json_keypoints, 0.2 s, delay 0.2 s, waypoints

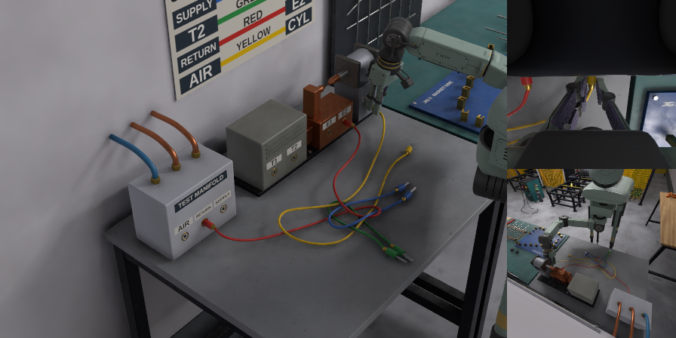R 726 -254 863, 21 0 -98, -3 -100 0, 15. Base. Camera -281 1348 2048, 55 -59 -60, -75 -66 -4
{"arm": {"points": [701.3, -253.6, 980.3, 726.9, -236.8, 862.9, 726.0, -271.5, 862.9]}, "base": [0.0, 0.0, 0.000]}

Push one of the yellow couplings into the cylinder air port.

{"arm": {"points": [699.8, -252.2, 980.2, 725.7, -227.7, 863.0, 724.5, -277.6, 862.9]}, "base": [-0.5, 0.2, 0.000]}
